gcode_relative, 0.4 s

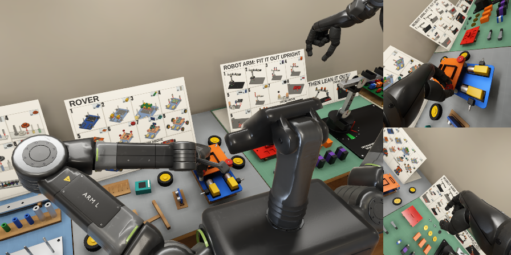R 460 -351 409, 0 0 -100, 91 42 0, 17, tips 15 24 124, 16 70 126, 7 44 74, -10 40 66, -21 40 59. L 378 44 99, 8 -7 -99, -79 60 -11, 10, tips 16 -34 126, 22 -59 127, 4 -59 127, -9 -41 58, -21 -41 52. Base. Camera -156 249 758, 73 -23 -64, -30 -95 0

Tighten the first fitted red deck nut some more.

T1 G91 G1 X0.3 Y-0.2 Z-0.2 A0.0 B0.0 C0.0 S17.9
T2 G91 G1 X0.8 Y-0.1 Z0.2 A-0.1 B-0.1 C-12.3 S0.0
T2 M100 (thumb) 0.1 2.0 0.2
T2 M100 (index) 0.5 -4.5 0.6
T2 M100 (middle) -0.1 -1.8 0.6
